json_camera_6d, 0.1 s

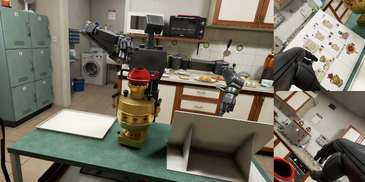R -34 -160 805, 5 90 -43, 20 -43 -88, 22, tips 12 22 104, 20 57 105, 5 57 105, -8 34 55, -18 32 50. L 441 122 883, -18 97 16, 55 -3 83, 60, tips 12 10 103, 12 -89 104, 5 -36 62, -8 -34 55, -18 -33 50. Base. Camera 532, 8 -95 -29
{"right": {"position": [-0.034, -0.160, 0.805], "rotation": [0.979, 0.040, 0.202, 0.199, -0.433, -0.879], "gripper": 0.022, "thumb": [0.012, 0.022, 0.104], "index": [0.020, 0.057, 0.105], "middle": [0.005, 0.057, 0.105], "ring": [-0.008, 0.034, 0.055], "little": [-0.018, 0.032, 0.050]}, "left": {"position": [0.441, 0.122, 0.883], "rotation": [-0.812, -0.237, 0.533, 0.554, -0.030, 0.832], "gripper": 0.060, "thumb": [0.012, 0.010, 0.103], "index": [0.012, -0.089, 0.104], "middle": [0.005, -0.036, 0.062], "ring": [-0.008, -0.034, 0.055], "little": [-0.018, -0.033, 0.050]}, "base": [0.000, 0.000, 0.000]}

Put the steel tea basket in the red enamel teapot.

{"right": {"position": [-0.060, -0.160, 0.810], "rotation": [0.923, -0.028, 0.383, 0.333, -0.438, -0.835], "gripper": 0.022, "thumb": [0.012, 0.022, 0.104], "index": [0.020, 0.057, 0.105], "middle": [0.005, 0.057, 0.105], "ring": [-0.008, 0.034, 0.054], "little": [-0.018, 0.033, 0.050]}, "left": {"position": [0.486, 0.160, 0.901], "rotation": [-0.838, -0.228, 0.496, 0.534, -0.148, 0.833], "gripper": 0.060, "thumb": [0.012, 0.010, 0.103], "index": [0.013, -0.089, 0.104], "middle": [0.005, -0.036, 0.062], "ring": [-0.008, -0.034, 0.055], "little": [-0.017, -0.033, 0.049]}, "base": [0.000, 0.000, 0.000]}
